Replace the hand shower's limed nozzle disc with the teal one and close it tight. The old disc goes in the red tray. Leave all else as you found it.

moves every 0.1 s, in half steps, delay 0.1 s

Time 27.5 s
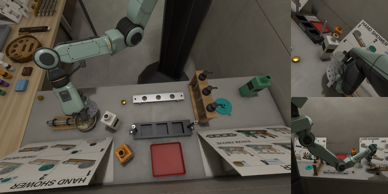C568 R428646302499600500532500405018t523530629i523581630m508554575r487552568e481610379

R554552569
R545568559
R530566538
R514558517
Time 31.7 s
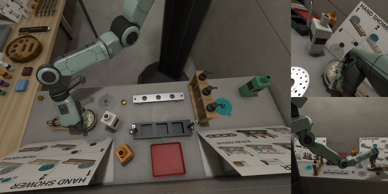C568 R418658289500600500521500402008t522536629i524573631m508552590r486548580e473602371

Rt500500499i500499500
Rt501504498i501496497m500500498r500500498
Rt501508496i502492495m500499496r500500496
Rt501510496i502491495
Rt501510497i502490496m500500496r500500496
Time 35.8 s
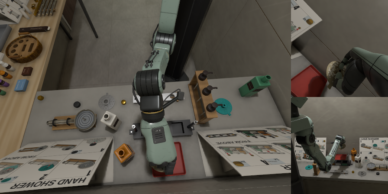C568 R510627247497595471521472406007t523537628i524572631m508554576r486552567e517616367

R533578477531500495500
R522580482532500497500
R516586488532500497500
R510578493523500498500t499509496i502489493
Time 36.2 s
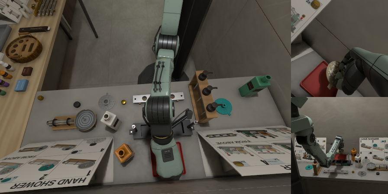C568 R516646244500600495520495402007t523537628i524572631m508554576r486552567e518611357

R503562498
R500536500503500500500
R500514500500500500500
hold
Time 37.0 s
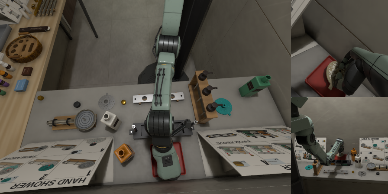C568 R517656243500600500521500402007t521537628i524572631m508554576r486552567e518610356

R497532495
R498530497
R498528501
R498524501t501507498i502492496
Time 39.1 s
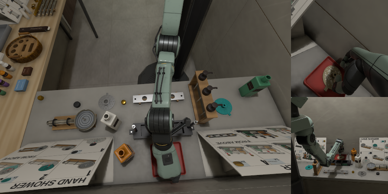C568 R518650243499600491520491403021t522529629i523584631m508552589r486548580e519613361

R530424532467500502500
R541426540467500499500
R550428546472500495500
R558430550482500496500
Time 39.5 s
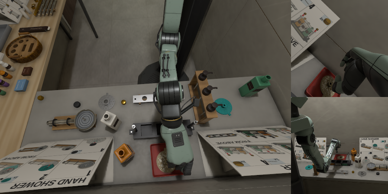C568 R526633251500594467520468407021t522529629i523584631m508552590r486548580e523621376

R563434553494500495500
R568442557501500494500
R572450559504498495500
R576454561504498495500
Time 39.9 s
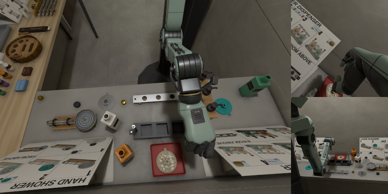C568 R541619263503593464519465408021t522529629i523584631m508552590r486549580e527623383

R578462565505500494500
R579472566505500494500
R582482567505498494500
R583490568504498492500
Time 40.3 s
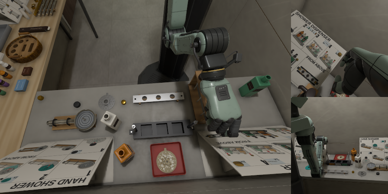C568 R558613278507594467517466408021t522529629i523584631m508552590r486549580e532625388

R583500568504498492500
R580512568507498493500
R579526566507498493500
R577540563505498494500
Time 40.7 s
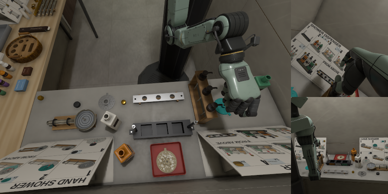C568 R576615293512595470516468407021t522529629i523584631m508552590r486549580e534626397

R571556558508498497500
R561570547516500501500
R551582537523500505500
R540588525528498512500
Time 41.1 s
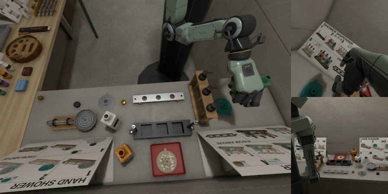C568 R590630304511597480516479404021t522529629i523584631m508552590r486549580e534627404

R530590518529500513500
R520594510527500513500
R511586505520500510500
R505568504509500506500
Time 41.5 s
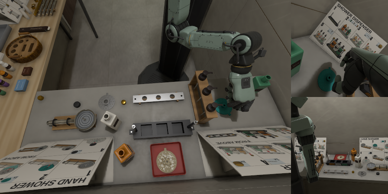C568 R594652308500600500517500401021t522529629i523584631m508552590r486549580e537627400

R501544502
R498522501
hold
hold
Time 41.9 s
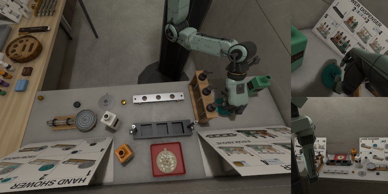C568 R594656308500600500517500401021t522529629i523584631m508552590r486549580e536627402

R503516500
R501534502
R501538502
R500534500
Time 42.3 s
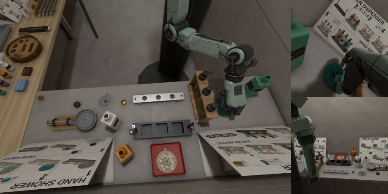C568 R595662308500600500517500401021t522529629i523584631m508552590r486549580e535627403

R500528500
R498520501
R498508501500500500500
R500502500
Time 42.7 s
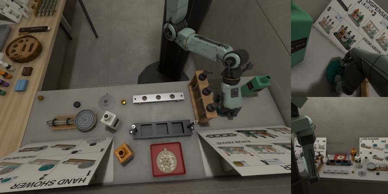C568 R595667308500600500517500401021t522529629i523584631m508552590r486549580e534627404

Rt500502500i500498500
Rt500505500i500495500
Ri500495500
Ri501495500
Ri501495500
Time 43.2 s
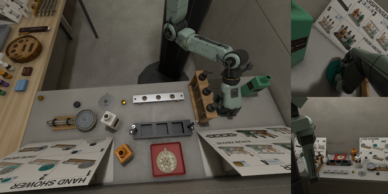C568 R595667308500600500517500401013t522533629i523579631m508552589r486549580e534627404

Rt500501500i501495500
Rt500502500i500495500
Rt500504500i500495500
Ri500495500
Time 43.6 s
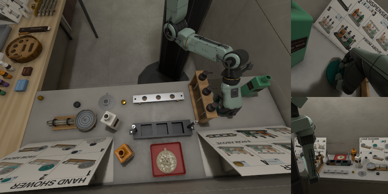C568 R595667308500600500517500401009t522535629i524574631m508552589r486549580e534627404

Rt500501499i500498499
Rt501505497i501494496m500500497r500500497
Rt501509495i502490494m500499496r500500496
Rt501510496m500500496
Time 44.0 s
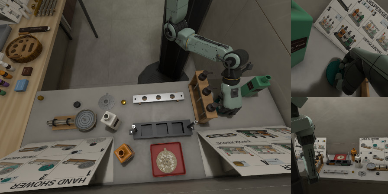C568 R595667308500600500517500401007t522537628i524572630m508552587r486549577e534627404

Rt501511496i502489495m500500496r500500497
Rm500500496r500500497
Rm500500496r500500497
Rm500500496r500501497
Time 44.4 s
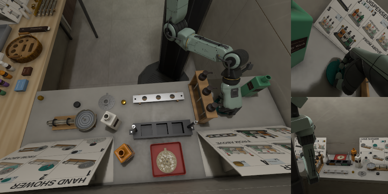C568 R595667308500600500517500401006t522537628i524572631m508552581r487549573e534627404

hold
R500490500m500500496r500501497
R500480500
R500468500m500501498r500501497
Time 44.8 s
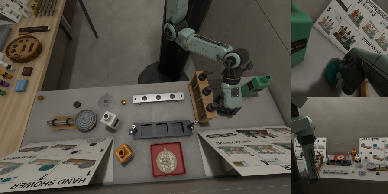C568 R595664308500600500517500401006t522537628i524572631m508552577r486550570e534627404

R500464500
R500478500
hold
R500500500
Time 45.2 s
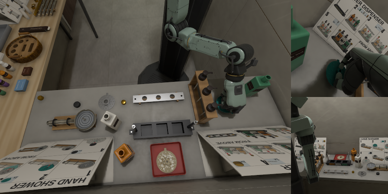C568 R595660308500600500517500401007t522537628i524572631m508553576r486551568e535627403

hold
R500494500
R500470500
R500444500
R500418500
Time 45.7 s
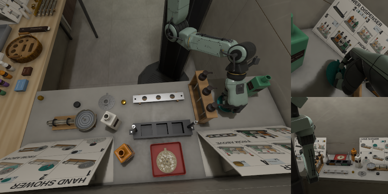C568 R595653308500600500517500401007t522537628i524572631m508553576r486551568e536627401

R500400500
R500392500
R500394500
R497400500
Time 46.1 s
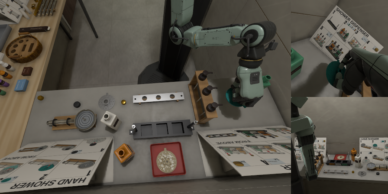C568 R595628308500600499517499401007t522537628i524572631m508553576r486551568e543624393

R489410498500498500500
R457426494496496498500
R424440493489496495500
R404454493485496493500
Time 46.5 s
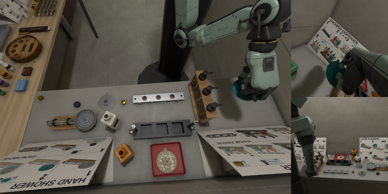C568 R586614307502600495519494402007t522537628i524572631m508553576r486551568e544623387

R397464493484496494500
R395472491483496497500
R397476490488498501500
R397478490493498505500
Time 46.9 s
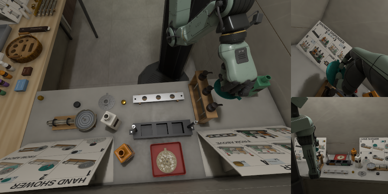C568 R563607305506598484522483404007t522537628i524572631m508553576r486551568e534625391

R396480488496498505500
R396484488499498506500
R396484488500498507500
R396486488500498507500
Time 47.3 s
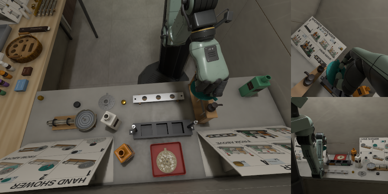C568 R540603302503598482525482405007t522537628i524572631m508553576r486551568e526624387

R395488487500498507500
R395492487500498507500
R395494487500498507500
R396496488502498506500
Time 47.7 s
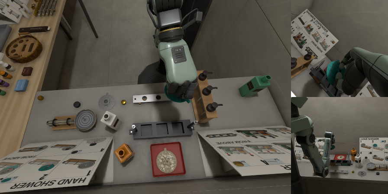C568 R513601299498598482528483406007t522537628i524572631m508553576r486551568e517622381

R396496488500498507500
R395498487500500507500
R395502487502500506500
R394506490499498506500
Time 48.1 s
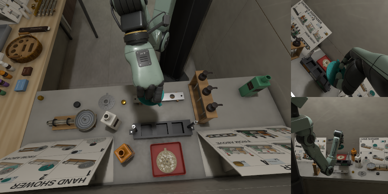C568 R493601297495598482530485406007t522537628i524572631m508553576r486551568e506619377

R394508490499498506500
R396510488500498507500
R396514488500498507500
R397518487502498506500
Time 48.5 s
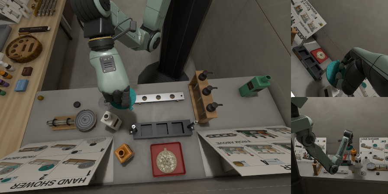C568 R469603294492598482533486407007t522537628i524572631m508553576r486551568e495615375

R397522487502498506500
R399528489499498506500
R401534489499498506500
R404542490501498504500
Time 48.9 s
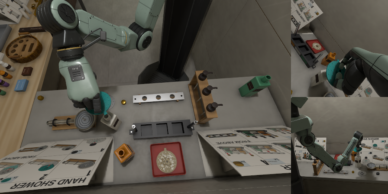C568 R444611292489598483536488407007t522537628i524572631m508553576r486551568e485610374

R409548489501498504500
R416558489506498501500
R425564487510498497500
R440566489513498493500
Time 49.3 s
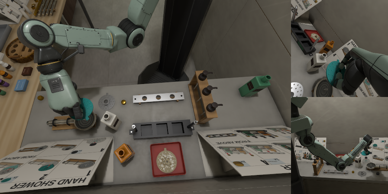C568 R427622290491599487537492408007t522537628i524572631m508553576r486551568e476604372

R455566493514498492500
R463568492514498492500t501510497i502488494m500501499r500501499
R474576494511498492500
R484580494510498493500
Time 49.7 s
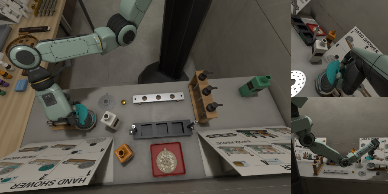C568 R419638289499600498539498408007t522537629i524571631m508554576r486551567e469597368

R493564497
R500540497
R504522499
hold
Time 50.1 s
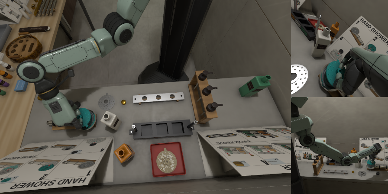C568 R418648288500600500539500408007t522537629i524571631m508554575r486552567e468596368

R500502500
hold
hold
hold
R500502500
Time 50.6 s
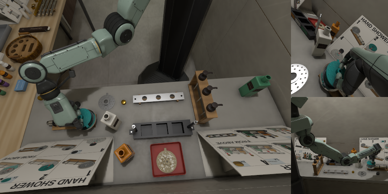C568 R418648288500600500539500408007t522537629i524571631m508554575r486552567e469596368

R500506500
R500510500
R500516500
R501520502
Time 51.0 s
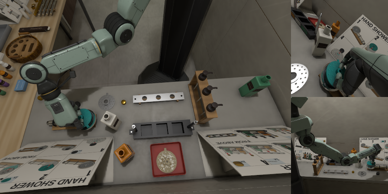C568 R418650288500600500539500408007t522537629i524571631m508554575r486552567e469596368

R501522502
R500520500
R499514498
R500508500
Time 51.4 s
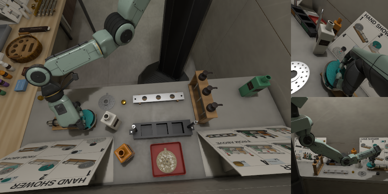C568 R418655288500600500539500408007t522537629i524571631m508554575r486552567e469596368

hold
hold
hold
Rt501505498i501494497
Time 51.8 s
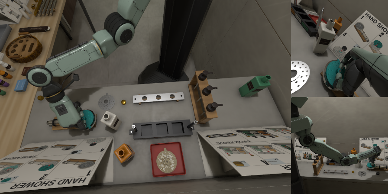C568 R418655289500600500539500408007t522536629i524571631m508554575r486552567e469596368

Rt500501500i500499500
Rt500499500i500501500
hold
Rt500499499i500501499
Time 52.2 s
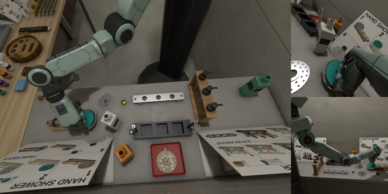C568 R418655289500600500539500408010t522535630i524573631m508554575r486552567e469596368

Rt500499500
Rt500494501i499505500m500500501r500500501
Rt500491501i499510500m500499506r500498506
Rt500495500i499508500m500499507r500497508
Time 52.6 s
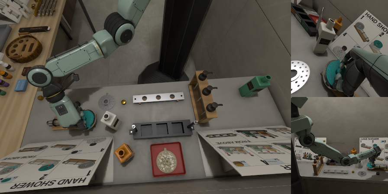C568 R418655289500600500539500408018t522529630i523579631m508554578r486551569e469596368

Rt500500499m500500507r500497508
R500500500500514500500t500503499m500500507r500499506
R498500501500540500500t500503499i500499500m500499506r500500504
R500500503500558500500m500499504
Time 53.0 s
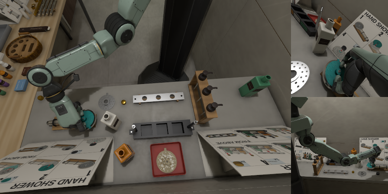C568 R417655289500600500526500403019t522530629i523583631m508553587r486548578e472600370

R502498503500564500500m500500502r500500501
R502500503500566500500r500500501
R501502502500568500500
R501500502501568502500
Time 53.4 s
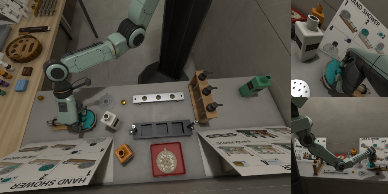C568 R418655289501600500482500402018t522531629i523582631m508553589r486548579e484610376

R501500502501566502500
R501500502501564502500
R501500502501564502500
R503500500501564502500
